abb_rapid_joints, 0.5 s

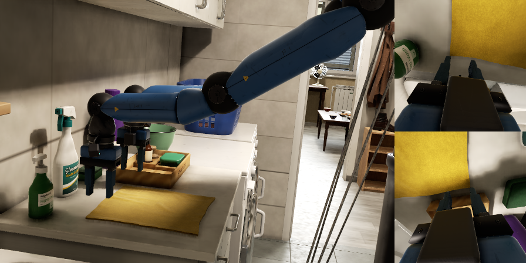R joints -6 46 40 0 -86 -83, 678 -149 87, 0 0 -100, 100 -1 0, 44. L joints -9 48 36 0 -84 -82, 679 119 86, 0 0 -100, -100 1 0, 44. Torso joints 780. Base. Camera 254 1217 479, 16 -97 -18, -98 -17 7
T_ROB_R: MoveAbsJ [-6.3,46.1,40.1,0.1,-86.3,-83.1], vmax, fine, tool0;
T_ROB_R: g_MoveTo 44.3;
T_ROB_L: MoveAbsJ [-9.1,48.0,36.3,0.2,-84.2,-81.6], vmax, fine, tool0;
T_ROB_L: g_MoveTo 44.4;
Set_torso [780.0];
Set_base [0.0,0.0,0.0];

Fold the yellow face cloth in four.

T_ROB_R: MoveAbsJ [-6.3,45.7,41.7,0.1,-87.5,-83.1], vmax, fine, tool0;
T_ROB_L: MoveAbsJ [-9.1,47.4,38.3,0.2,-85.7,-81.6], vmax, fine, tool0;
Set_torso [733.1];
